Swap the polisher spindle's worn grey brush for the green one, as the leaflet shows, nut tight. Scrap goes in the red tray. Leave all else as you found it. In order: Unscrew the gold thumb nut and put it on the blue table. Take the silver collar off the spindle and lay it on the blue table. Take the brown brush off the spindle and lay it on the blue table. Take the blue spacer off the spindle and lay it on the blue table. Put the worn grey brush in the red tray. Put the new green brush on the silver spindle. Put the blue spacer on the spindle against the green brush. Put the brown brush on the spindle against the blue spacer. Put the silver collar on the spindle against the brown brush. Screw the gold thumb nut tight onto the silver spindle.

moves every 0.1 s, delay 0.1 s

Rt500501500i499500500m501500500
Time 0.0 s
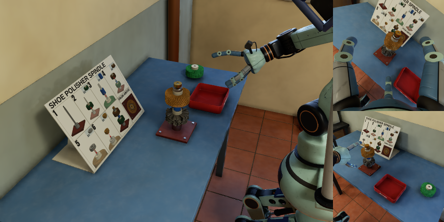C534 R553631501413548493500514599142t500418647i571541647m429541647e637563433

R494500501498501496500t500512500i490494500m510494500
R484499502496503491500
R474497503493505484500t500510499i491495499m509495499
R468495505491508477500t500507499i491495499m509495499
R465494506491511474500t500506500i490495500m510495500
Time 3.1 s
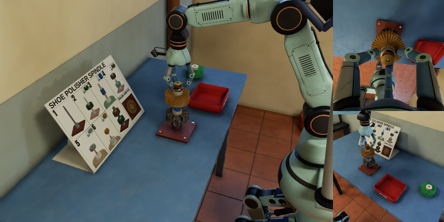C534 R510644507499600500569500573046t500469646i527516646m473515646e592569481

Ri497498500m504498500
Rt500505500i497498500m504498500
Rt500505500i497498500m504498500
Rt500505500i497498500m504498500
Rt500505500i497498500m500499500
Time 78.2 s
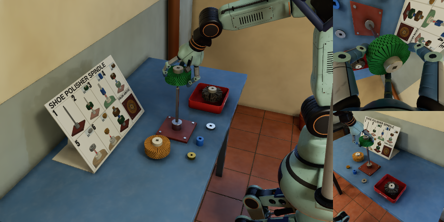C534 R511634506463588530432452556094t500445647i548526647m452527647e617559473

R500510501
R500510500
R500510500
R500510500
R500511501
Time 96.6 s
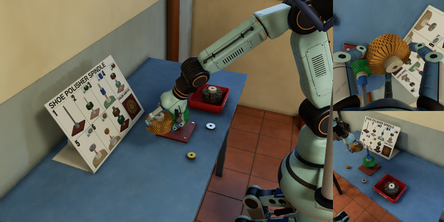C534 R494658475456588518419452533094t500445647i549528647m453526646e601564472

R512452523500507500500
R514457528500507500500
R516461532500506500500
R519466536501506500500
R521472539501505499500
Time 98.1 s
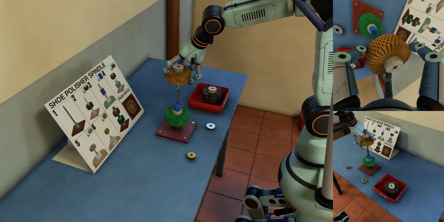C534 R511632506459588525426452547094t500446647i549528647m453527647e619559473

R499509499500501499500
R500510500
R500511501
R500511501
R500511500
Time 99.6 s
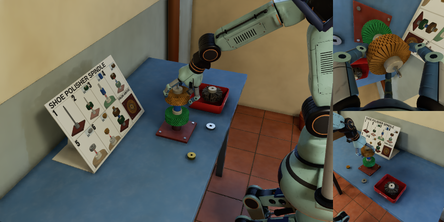C534 R511657506461588526426453548094t500445647i549528647m453526647e611561475

hold
R500502501
hold
Rt500512499i482492499m517491498
Rt500504500i494497500m506497500
Rt500499500i501500500m499500500
Rt500497500i502501500m497501500
Rt500495500i503502500m496502500
Rt500488500i509506500m489506500
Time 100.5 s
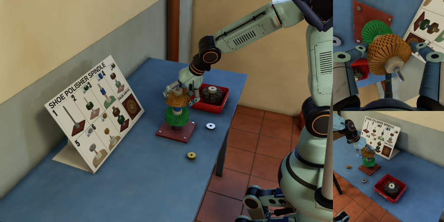C534 R511658507461588526426453548100t500442647i552530646m451528646e610561475

Rt500491500i508505500m491505500
Ri503502500
Rm499501500
hold
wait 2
R501498499
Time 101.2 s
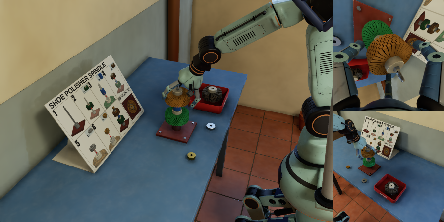C534 R511658507461588526426453548117t500434647i558533646m443533647e610561475

R504489497
R507479495
R509472494
R511469493499500499500t500506500i494497500m505497500
R519466494498500497500t500512500i489494500m510494500
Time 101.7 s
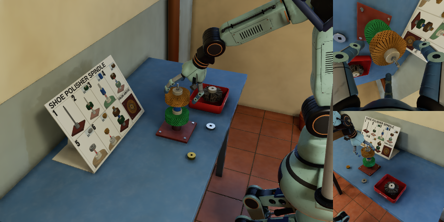C534 R515646504461589525426454548114t500435647i557533646m444533647e619559473

R529468497497500494500t500511500i489494500m510494500
R538482503495500493500t500507500i489494500m510494500
R543502509494500492500t500504500i489494500m510494500
R540522512494500490500t500504500i490494500m510494500
R533537511494500489500t500506500i490494500m510494500
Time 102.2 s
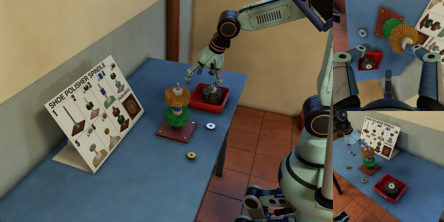C534 R535642506473595517421468551080t500448647i539523646m460523647e631558469

R525546510494500490500t500508500i491495500m510495500
R519550510494500490500t500511500i496497500m504498500
R514553508494500490500t500512500i497498500m504498500
R511556506494500490500t500502499i496497499m505497499
R507555504495500491500t500506498i488493497m513493497
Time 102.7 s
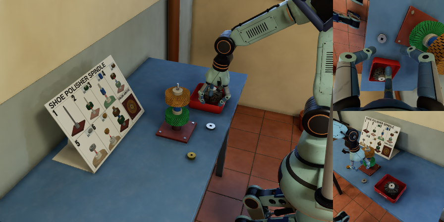C534 R545670510491599505416489554058t500461647i531518646m469518647e616560474

R505552502496500492500t500504499i497498499m503498499
R502542500497500495500t500511499i492495498m508495498
R501530499498500497500t500500502i506503502m494503502
R501515499
Rt500496501
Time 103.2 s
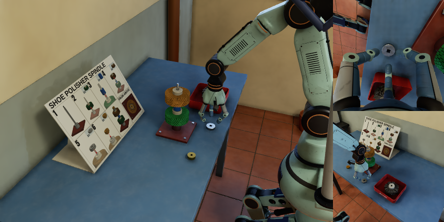C534 R547690510500600500416500554050t500466647i528516646m472516646e601565481

R500500500m497502500
Ri501501500
R500501500
R500505500
R499510501
R499512501
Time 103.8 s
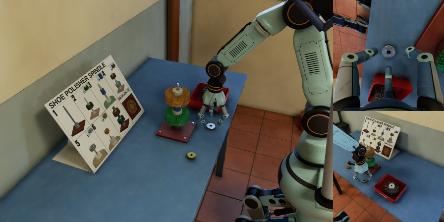C534 R547691510500600500416500554055t500464647i531518647m469518646e600566482

R500513501
R501512500
R500510500
R500505500
hold
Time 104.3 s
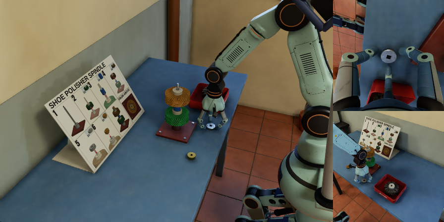C534 R547697510500600500416500554055t500464647i531518647m469518646e596568484

R500500500
Rt500505500i496498500m504498500
hold
Rt500505500i496498500m504498500
Rt500505500i496497500m504498500
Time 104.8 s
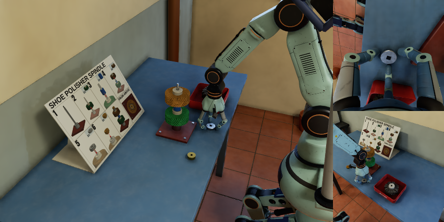C534 R547697510500600500416500554047t500469647i528516647m472516646e596568484

Rt500505500i496497500m504498500
Rt500505500i496497500m504497500
Rt500505500i496498500m504497500
Rt500501500i499500500m504497500
Rt500504498i495497498m504497498
Rt500512495i485492493m513492494
Rt500515493i481489491m517490491
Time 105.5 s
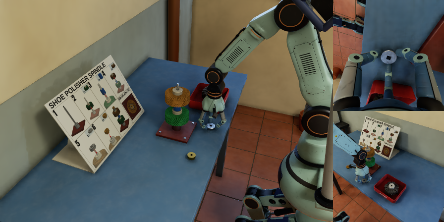C534 R547697510500600500416500554036t500475647i523513647m478513647e596568484

Rt500514494i483490492
Rm517491492
hold
hold
R499489500
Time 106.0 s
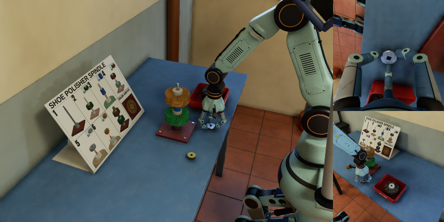C534 R547698510500600500416500554034t500476646i522513646m478513646e596568484

R499477500
R499465501500501500500
R498455501t500514494i482489491m518490491
R495449500t500516494i480488490m520489490
R493446499499501499500t500518492i477487488m522488488
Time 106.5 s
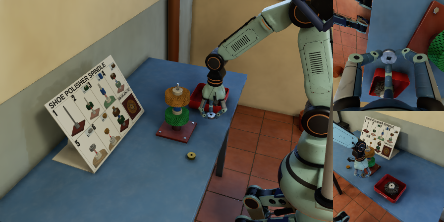C534 R546678511499600500416499555034t500476646i522513646m478513646e608562478

R488445499t500519492i476486487m523487487
R484446499500501500500
R480450498500501500500t500518492
R476451497
R470455496
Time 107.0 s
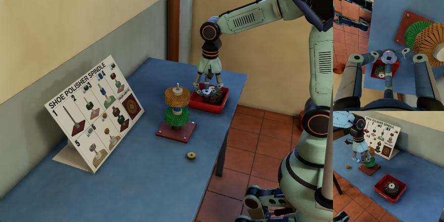C534 R536648510499600500417500556033t500477646i522513646m478513646e613561475

R466460496500501500500
R460465496
R458474496500501500500
R459490496
R463505496
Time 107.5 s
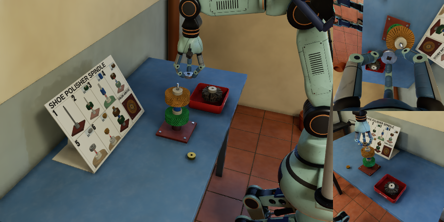C534 R516632507500600500418500558033t500477646i522513646m478513646e598566479

R477514498
R491516499
R499510500
hold
hold
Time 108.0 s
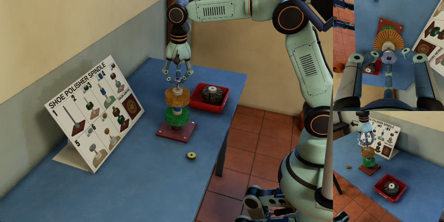C534 R510638507500600500418500557033t500477646i522512646m478513646e593569481

hold
R501501499
R502504499500499500500
R501506499
R500508500
R500509500
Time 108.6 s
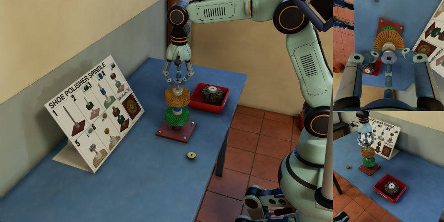C534 R510640506500600500418500557033t500477646i522512646m478513646e593568480

R500509500
R500509500
R500510500
R500509500
R499508500
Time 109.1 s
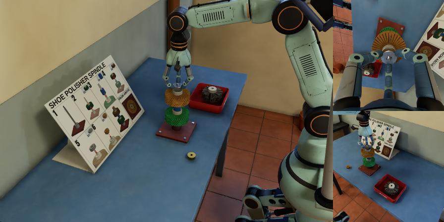C534 R510645506500600500418500557033t500477646i522512646m478513646e592569481

R499505500
R500502500
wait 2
Rt500509497i487493495m513494495
Rt500501500i499500500m501500500
Rt500498500i502501500m498501500
Rt500496500i503502500m497502500
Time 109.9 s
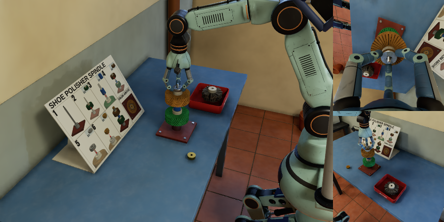C534 R510647506499600500418500557036t500475647i523513647m477513646e592569481

Rt500490500i508504500m492504500
Rt500490500i508505500m492505500
Rt500494500i504503500m495503500
hold
R500494500
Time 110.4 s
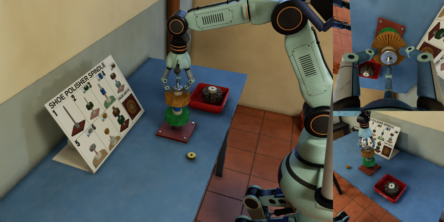C534 R510647506500600500418500557055t500465647i531518647m469518646e592569481

R500482500
R501473497500497500500
R502468494500492500500
R504475486500486500500
R507490477500481499500
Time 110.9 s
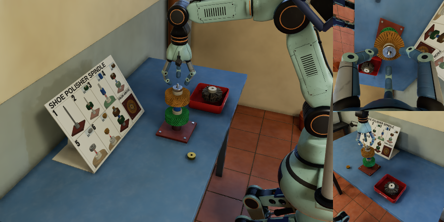C534 R511635505499600500413499550055t500465647i531518647m469518646e595567479

R508504472500478499500
R507512473500477500500
R507516475499477500500t500502500i497498500m502498500
R507517478499477500500t500509498i489494497m510494497
R506518480500476500500t500503499i496498499m503498499
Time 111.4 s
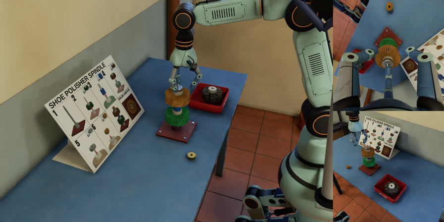C534 R515639490500600500400500510052t500466647i529517646m471517646e600565476

R505518481500477500500t500510497i488493496m512493496
R505518482499477500500t500498501i503502502m498501502
R505519484499476500500
R506520485500477500500
R506521485500477500500m497502501
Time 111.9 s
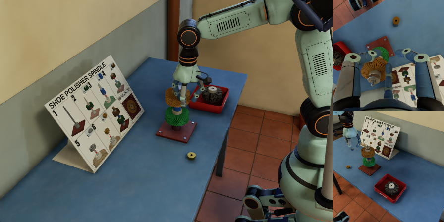C534 R517650481500600500406500466043t500470646i525515647m475515646e601564474

R505520485500477500500
R504521486500477500500
R504522486500477500500
R504522486500476500500
R504522486500476500500
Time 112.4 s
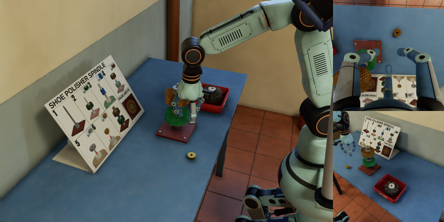C534 R520661473500600500430500429046t500469646i527516647m473516647e600564473

R504523487500477500500
R503524488500478500500
R503525488499477500500
R503527489499477500500
R503531490500477500500
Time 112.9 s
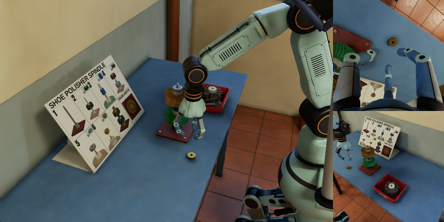C534 R522675466500600500467500406047t500469646i527516647m473516647e595566472

R503532492500479500500
R502529496500484500500
R501520500500489500500
hold
R500501500
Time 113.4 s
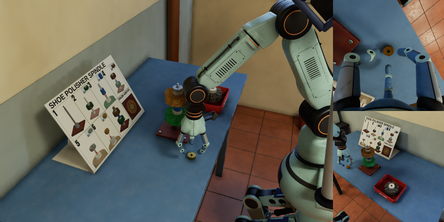C534 R523689463501600500498500400047t500469646i527516647m473516647e588569471

hold
hold
R500506500
R499513500
R500515500
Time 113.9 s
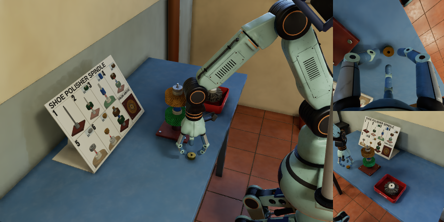C534 R523691463501600500497500400047t500469646i527516647m473516647e587571471

R500513500
R501512500
R500511500
hold
hold
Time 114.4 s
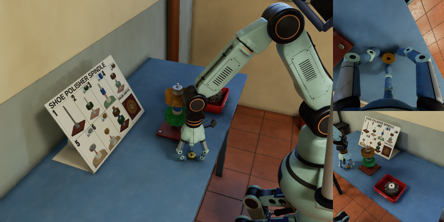C534 R523697463501600500497500400047t500469646i527516647m473516647e583573471

Rt500504500i495497500m505497500
hold
Rt500504500i495497500
Rt500504501i495497500m505497500
Rt500504500i495497500m505497500
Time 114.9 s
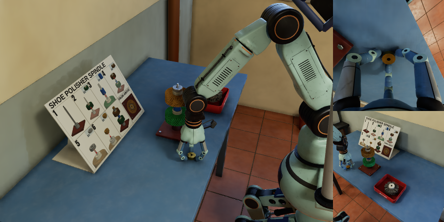C534 R523697463501600500497500400036t500473646i522513647m478513647e583573471

Rt500505500i495497500m505497500
Rt500506500i499499500m505497500
Rt500505500i500500499m501500500
R500501500t500504498i492495496m507496497
Rt500512494i481489490m517490490
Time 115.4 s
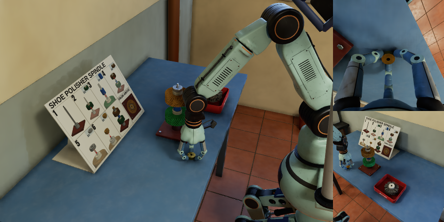C534 R523697463501600500497500400028t500479647i520511647m481511648e583573471

Rt500519489i473484483m526485483
Rt500520489i472485482m527484482
Ri473486483
hold
hold
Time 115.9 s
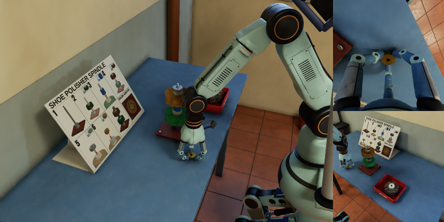C534 R523698463501600500497500400024t500480646i517509646m482510646e583573471

R500489500500499500500
R500477500500498500500
R500464502500493500500
R498455506500488500500
R497451510500484500500
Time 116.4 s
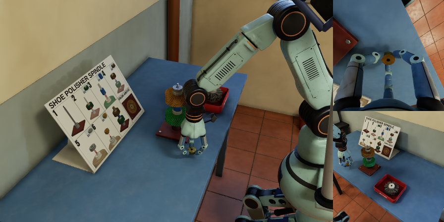C534 R523686464500600500505500400024t500480646i517509646m482510646e592568471

R495449514500481500500
R493450519500478500500
R491453524500477499500i473487483
R491457528500478499500
R491458531500477500500
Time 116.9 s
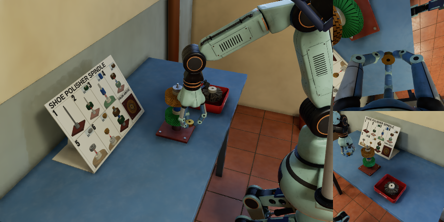C534 R519659474500600500542500409024t500480646i517510646m482510646e601564474

R490460535501477500500
R488462539501477500500
R487467541500479500500
R488471543500481500500
R490481541501484500500
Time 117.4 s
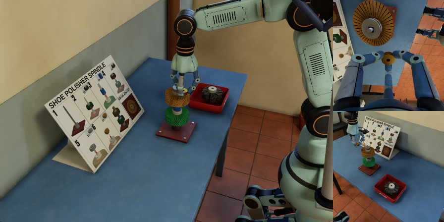C534 R514640492500600500573500431024t500480645i517510646m482510646e599565476

R491490534501488500500
R494503520501493500500t500518491i473488484m528485482
R497511508
R499508502
R500502500500500500500
